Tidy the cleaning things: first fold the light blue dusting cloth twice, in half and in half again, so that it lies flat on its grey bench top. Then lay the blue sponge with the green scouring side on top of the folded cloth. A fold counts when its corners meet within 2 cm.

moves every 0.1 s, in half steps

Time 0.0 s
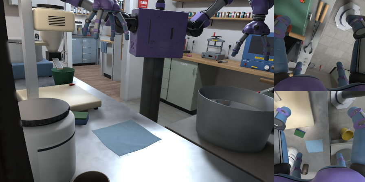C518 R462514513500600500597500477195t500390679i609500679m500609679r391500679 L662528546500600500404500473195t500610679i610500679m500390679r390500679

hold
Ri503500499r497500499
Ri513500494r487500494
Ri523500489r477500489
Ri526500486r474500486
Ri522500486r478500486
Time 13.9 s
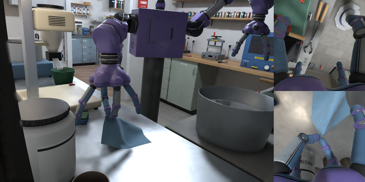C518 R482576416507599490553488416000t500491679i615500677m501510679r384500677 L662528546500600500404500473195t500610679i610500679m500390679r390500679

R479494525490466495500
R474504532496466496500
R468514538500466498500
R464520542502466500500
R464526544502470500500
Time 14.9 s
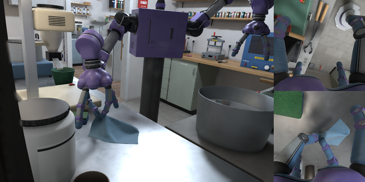C518 R470586438517598491588480457000t500491679i615500677m500510679r384500677 L662528546500600500404500473195t500610679i610500679m500390679r390500679

R500544544497484490500
R504542540497486490500
R503526524
R502510508500498496500
hold
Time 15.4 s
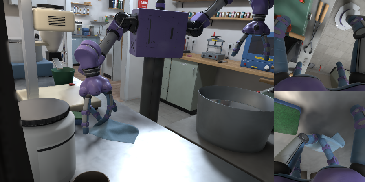C518 R471594446524597491590474466000t500491679i615500677m500510679r384500677 L662528546500600500404500473195t500610679i610500679m500390679r390500679

hold
hold
hold
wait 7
Rt500505496i506500497m500490494r495500498
Rt500497499i517500491m500501498r483500491
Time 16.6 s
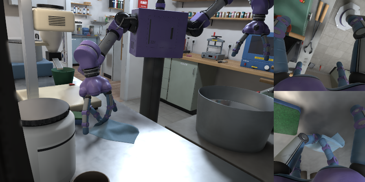C518 R471594446524597491590474466000t500491678i616500677m500510679r383500677 L662528546500600500404500473195t500610679i610500679m500390679r390500679

Rt500490500i528500482m500509500r478500487
Rt500489501m500512501r481500488
Rt500491501i515500489r485500489
Rm500505501r491500492
Rt500499500r495500495
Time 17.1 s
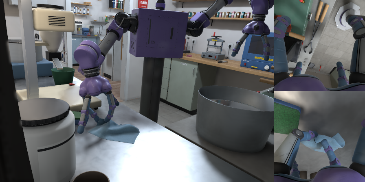C518 R471594446524597491590474466022t500479679i645500658m500521679r357500660 L662528546500600500404500473195t500610679i610500679m500390679r390500679

Rr496500496
Rr497500497
Rr497500497
Rr497500497
Rr497500497
R500498500t500497500m500504500r497500497
R500482502498504504500r497500497
R500462504494506508500t500497500r493500494
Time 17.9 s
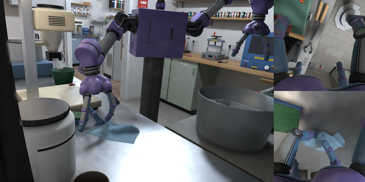C518 R471592446522597489590475464028t500476679i646500658m500524679r362500664 L662528546500600500404500473195t500610679i610500679m500390679r390500679

R506452504494512508500
R516452499496520508500
R538462492500526506500r497500497
R561474487502530502500
R573484484504532500500
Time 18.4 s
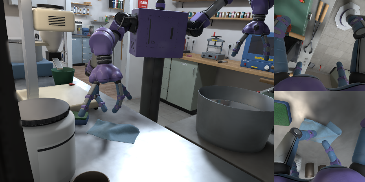C518 R480582444515598484581479446029t500475679i646500658m500524679r355500658 L662528546500600500404500473195t500610679i610500679m500390679r390500679

R573490482504532500500
R565496482506532502500
R559502483506532502500
R553506481508530502500
R549510479510530503500
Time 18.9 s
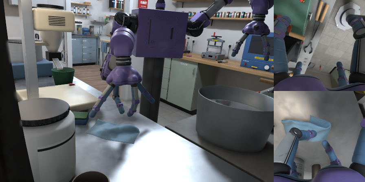C518 R496582439510599487562484423029t500475679i646500658m500525679r354500657 L662528546500600500404500473195t500610679i610500679m500390679r390500679

R545514479512530505500
R541516482512528505500
R527510488508518504500
R512504495
hold
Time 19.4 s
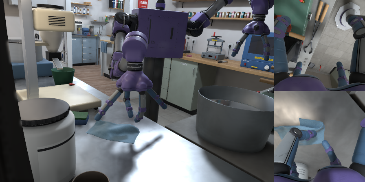C518 R503585436505600494548492413029t500475679i646500658m500525679r354500657 L662528546500600500404500473195t500610679i610500679m500390679r390500679

hold
R506508506502514500500t500502500m500498500
R513516509504528500500t500503499m500496498r501500501
R515528509504530502500t500501500m500499500r499500500
R510534507504524504500t500503499i499500501m500495498r502500501
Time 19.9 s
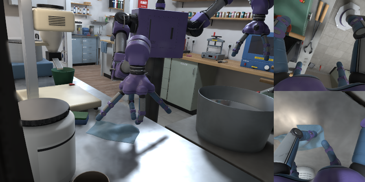C518 R505589438503600495532495405025t500477678i646500658m500522678r353500657 L662528546500600500404500473195t500610679i610500679m500390679r390500679

R504538504506512504500t500499501i500500499m500502501r500500499
R502538502t500500501m500501501
R500538500504500502500i501500499r497500497
R500536500504500504500i503500497r497500497
R500522498i503500497r497500497
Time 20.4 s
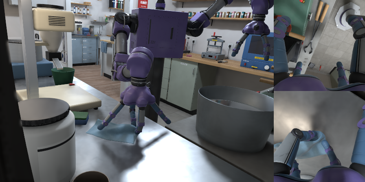C518 R506599438500600500529500404025t500478679i643500661m500523679r360500662 L662528546500600500404500473195t500610679i610500679m500390679r390500679

Ri504500496r497500497
Rt500499500r494500495
Ri505500496
hold
Ri504500496
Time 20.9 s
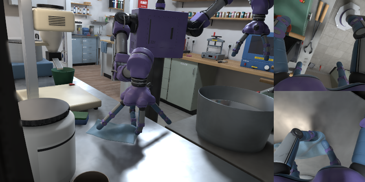C518 R506599438500600500529500404025t500478679i645500658m500523679r355500658 L662528546500600500404500473195t500610679i610500679m500390679r390500679

R500506502i501500499
Rt500498500
hold
hold
Rt500498501
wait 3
Rt500498502m500501501
hold
R500508502
Rm499502501
hold
hold
Rt500504500m500495500
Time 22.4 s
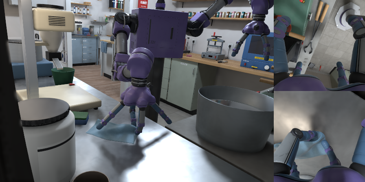C518 R506599438500600500529500404025t500478679i646500658m500522679r354500658 L662528546500600500404500473195t500610679i610500679m500390679r390500679

R498506500t500505500
Rt500505500m500495500
Rt500504500m500495500
R500506502t500504500m500496500
Rt500504500m500496500
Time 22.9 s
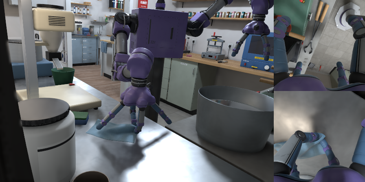C518 R506599438500600500529500404008t500486678i646500658m500514678r354500658 L662528546500600500404500473195t500610679i610500679m500390679r390500679

Rt500504501m500496501
Rt500503501m500496501
R500508502t500504501m500496501
Rt500505500m500495500
R498508502t500502499m500497499
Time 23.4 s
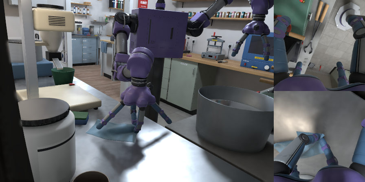C518 R506598438500600499529499404000t500490680i646500658m500510680r354500658 L662528546500600500404500473195t500610679i610500679m500390679r390500679

Rt500507496i497500502m500490495r502500501
R498508502t500511494i493500506m500485491r506500505
Rt500513493i492500506m500483490r508500506
Ri492500506r508500506
Ri492500506r508500506
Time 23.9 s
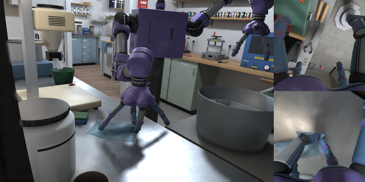C518 R506598438500600499529499404000t500490680i636500665m500510680r363500665 L662528546500600500404500473195t500610679i610500679m500390679r390500679

Ri492500505r508500506
Ri492500505r508500505
Ri492500505r508500505
Ri492500505r508500505
R498494500498496498500i491500505r508500505
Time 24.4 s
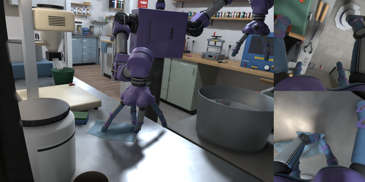C518 R506598438500600499529499404000t500490680i624500673m500510680r375500673 L662528546500600500404500473195t500610679i610500679m500390679r390500679

R488474505492488494500i491500504r508500504
R480454509485478489500i493500503
R476444509483474487500r504500502
R478442507483474489500i498500501r504500501
R478440507483472491500r503500501
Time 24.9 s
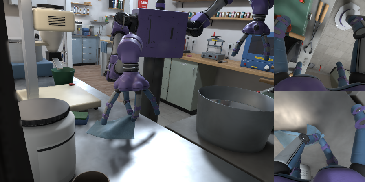C518 R501585440511598486547483414000t500490680i616500676m500510680r384500677 L662528546500600500404500473195t500610679i610500679m500390679r390500679

R478438507486472493500
R478440507488474495500
R482448505490478497500
R490470503494486498500
hold
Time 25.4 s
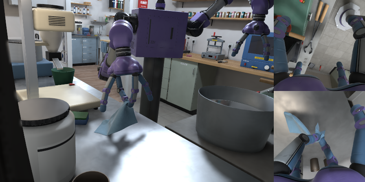C518 R497573441517596479562473426000t500491680i616500677m499510680r385500677 L662528546500600500404500473195t500610679i610500679m500390679r390500679

hold
hold
hold
hold
hold
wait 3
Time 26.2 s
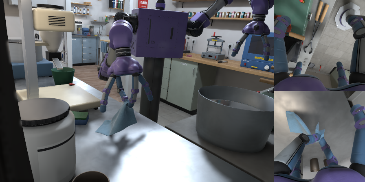C518 R497573441517596480562473426000t500491680i616500677m499510680r385500677 L662528546500600500404500473195t500610679i610500679m500390679r390500679

R514510495491496490500
R528518490481492481500
R532526490475490477500
R530530492475488479500
R514538499
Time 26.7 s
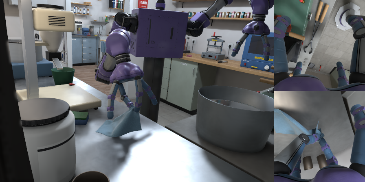C518 R504578438532589468562455436000t500491680i616500677m499510680r385500677 L662528546500600500404500473195t500610679i610500679m500390679r390500679

R496542508496498498500
R479538519509500510500
R470532530517502517500
R468526536519502519500
R472524538519498519500
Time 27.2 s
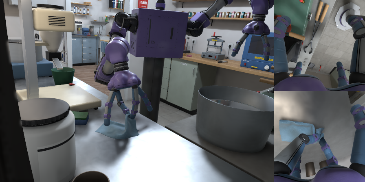C518 R499588445524594475565465433000t500491680i616500677m499510680r385500677 L662528546500600500404500473195t500610679i610500679m500390679r390500679

R480520533515486513500
R489514527511472509500
R491510523506466508500
R495508518504466506500
R493508518502466504500
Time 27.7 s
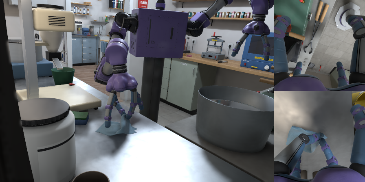C518 R495592452520597487582476448000t500491680i616500677m499510680r385500677 L662528546500600500404500473195t500610679i610500679m500390679r390500679

R493506520502466500500
R492506529500468496500
R492508538498470492500
R499508548497478484500
R507506554497486478500
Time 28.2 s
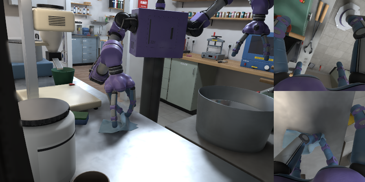C518 R494593461528596492592471473000t500491680i616500677m499510680r385500677 L662528546500600500404500473195t500610679i610500679m500390679r390500679

R515506557494492472500
R519504553492494470500
R512502531495498478500
R505500510
hold
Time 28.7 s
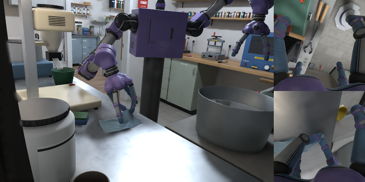C518 R498594471545589489586454478000t500491680i616500677m499510680r385500677 L662528546500600500404500473195t500610679i610500679m500390679r390500679

hold
hold
hold
hold
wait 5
R509498489500490500500
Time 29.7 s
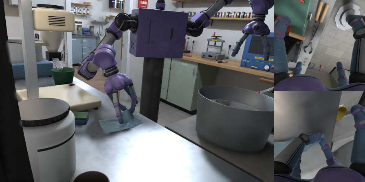C518 R498594471545588489586453479000t500491680i616500677m499510680r385500677 L662528546500600500404500473195t500610679i610500679m500390679r390500679

R517498479498480500500
R521500485498480500500
R520500501500488498500
R511500519500498498500
R502500530500506500500
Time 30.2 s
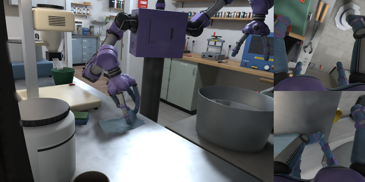C518 R502594471547588494587452488000t500491680i616500677m499510680r385500677 L662529546500600500404500473195t500610679i610500679m500390679r390500679

R494500536500510498500
R494500534500510498500
R495500520500506498500
hold
R500500500
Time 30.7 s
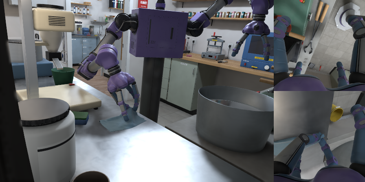C518 R501594477548587490586451483000t500491680i616500677m499510680r385500677 L662528546500600500404500473195t500610679i610500679m500390679r390500679

hold
hold
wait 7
R508502494500516500500
R513506485500530500500
R513504485500536500500
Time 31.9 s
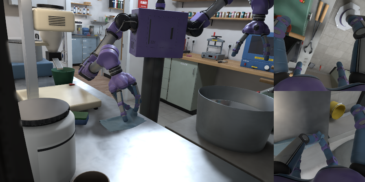C518 R502594475547587486583451474000t500491680i616500677m499510680r385500677 L662528546500600500404500473195t500610679i610500679m500390679r390500679

R511500489500536498500
R508500494498536498500
R508500494498536498500
R506498496498536496500
R504498498496534496500
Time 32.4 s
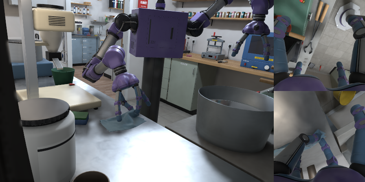C518 R504594472541586470569449448000t500491680i616500677m499510680r385500677 L662529546500600500404500473195t500610679i610500679m500390679r390500679

R504498498494534494500
R504498500494532494500
R502498500496520496500
hold
hold
